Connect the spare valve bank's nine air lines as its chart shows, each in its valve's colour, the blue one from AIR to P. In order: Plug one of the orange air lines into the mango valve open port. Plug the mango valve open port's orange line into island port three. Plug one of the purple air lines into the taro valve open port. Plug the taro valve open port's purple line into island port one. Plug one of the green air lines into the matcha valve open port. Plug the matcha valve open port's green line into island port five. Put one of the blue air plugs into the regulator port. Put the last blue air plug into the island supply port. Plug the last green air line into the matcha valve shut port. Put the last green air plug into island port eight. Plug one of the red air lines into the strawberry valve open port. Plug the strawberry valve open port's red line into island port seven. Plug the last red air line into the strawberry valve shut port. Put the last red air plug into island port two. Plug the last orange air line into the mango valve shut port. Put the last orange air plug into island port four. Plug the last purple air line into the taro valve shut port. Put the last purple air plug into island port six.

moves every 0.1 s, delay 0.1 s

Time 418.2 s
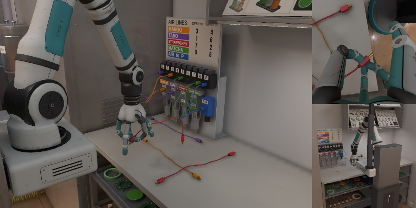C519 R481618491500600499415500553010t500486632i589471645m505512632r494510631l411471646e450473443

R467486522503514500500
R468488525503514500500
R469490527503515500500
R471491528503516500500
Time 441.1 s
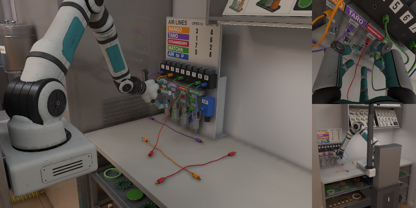C519 R514599566572541557548530418058t500463646i535489647m521529647r478530647l465489647e450491473

R470499477
R474499480
R481499485
R490500491
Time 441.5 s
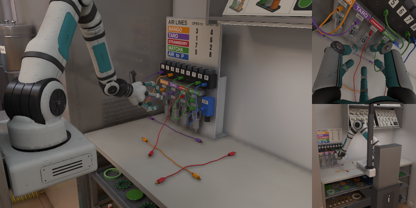C519 R501599557572541557548530418058t500463646i535489647m521529647r478530647l465489647e444487469

hold
hold
hold
R500499497496498498500t500495498i532490503m503505498r497504498l468490504
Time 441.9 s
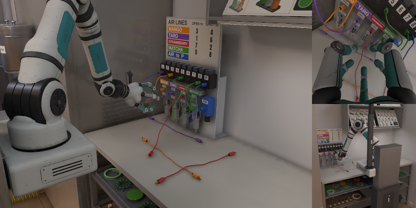C519 R499599555572541556548530417058t500463646i535489647m521529647r478530647l465489647e443486469

R500501495492495497500t500498494i578475482m501502494r499501494l422475483
R500503493488491495500t500503490m499498490r502498490
R500504492485489494500t500508489m496494489r504494489
R500505492483488494500t500509492m495493492r505493492l486495489
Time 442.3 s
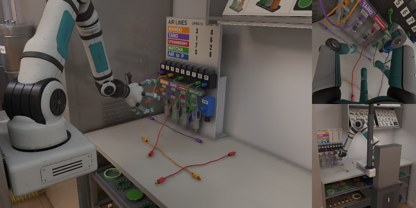C519 R499600554570544557555518419059t500462640i598468640m522530641r478530641l401468640e443485467

R500505492483488494500t500508496m494492496r506492496
R500504492484487493500t500506499m494492499r506492499
R500504491484486493500m497495499r504495499
R500505491484487494500t500503500m498497499r502497499
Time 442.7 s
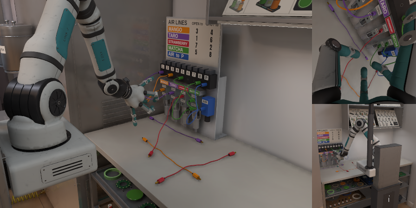C519 R499603551564551557570492429037t500473633i612464630m515521633r485521633l387463629e445483464

R500505492485487494500t500503500
R500505492485486493500t500497501
R500505491485486493500t500501498i498501502m497496498r503496498l502501501
R500505492485485493500t500502499i501500500m499500500r500499500l500501500
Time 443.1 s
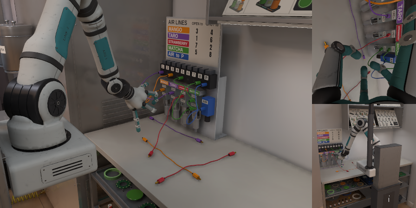C519 R499606548558559557581469450031t500475633i612464629m513518632r487518633l387463629e446482462

R500505492486485493500t500505498i500500501m499499499r501498499l501500500
R501505492486485493500t500507496i495501504m497497497r503496497l504501504
R501504492486485494500t500501501i500499500m501501501r499502501l499499499
R500504492487485494500i503499497
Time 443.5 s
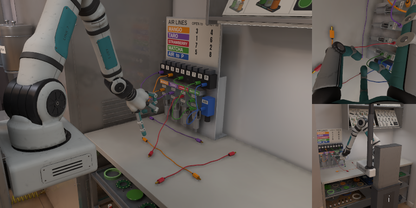C519 R499609545552565555585452478024t500479630i611464631m511516631r489515631l389464631e448481460

R500505492487484493500i504499496r498503502
R500505492487484493500i503499497l496499497
R500505492488484493500i503499497
R500505491488484494500i503499498l498500498
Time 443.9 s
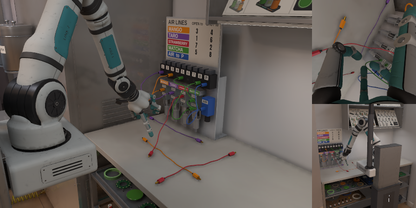C519 R499611542546571553581442509027t500478632i610464632m513518632r487517632l389464631e449480458

R500505491488483494500i503499497l499500499
R500505492488483493500i501500499
R500505492488483493500i501500499
R501505492489483494500
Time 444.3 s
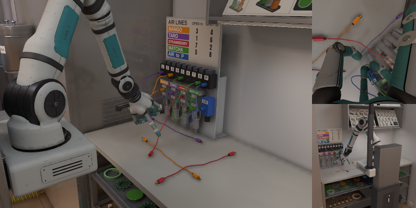C519 R498614539540576550568438540028t500478633i613463629m513518632r487517632l387464629e450480457

R501505492489483494500
R500505492489482494500
R500505492489482495500
R500505492490482495500
